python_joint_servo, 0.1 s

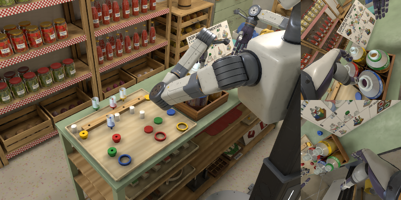R joints 72 41 -66 61 -73 98 -115, 576 -223 269, -57 75 -33, 37 -13 -92, 96, tips 15 -12 123, 21 106 124, 4 106 125, -13 107 122, -28 104 102. L joints 44 24 -44 123 32 -100 40, 492 60 261, 0 0 -100, -94 34 0, 65, tips 15 -7 124, 24 -86 126, 7 -87 126, -10 -41 65, -22 -40 59. Torso joints 769. Base. Camera -549 753 963, 74 -30 -61, -37 -93 0
right.servo_j([1.255, 0.722, -1.150, 1.067, -1.272, 1.707, -2.010])
right.gripper.move(0.096)
right.move_thumb(0.015, -0.012, 0.123)
right.move_index(0.021, 0.106, 0.124)
right.move_middle(0.004, 0.106, 0.125)
right.move_ring(-0.013, 0.107, 0.122)
right.move_little(-0.028, 0.104, 0.102)
left.servo_j([0.763, 0.423, -0.774, 2.151, 0.552, -1.754, 0.695])
left.gripper.move(0.065)
left.move_thumb(0.015, -0.007, 0.124)
left.move_index(0.024, -0.086, 0.126)
left.move_middle(0.007, -0.087, 0.126)
left.move_ring(-0.010, -0.041, 0.065)
left.move_little(-0.022, -0.040, 0.059)
torso.move(0.769)
base.move(0.000, 0.000, 0.000)

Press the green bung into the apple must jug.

right.servo_j([1.255, 0.721, -1.151, 1.065, -1.273, 1.708, -2.011])
left.servo_j([0.711, 0.550, -0.701, 2.203, 0.612, -1.709, 0.672])
left.gripper.move(0.064)
left.move_thumb(0.015, -0.006, 0.124)
left.move_middle(0.007, -0.087, 0.125)
left.move_little(-0.021, -0.039, 0.059)
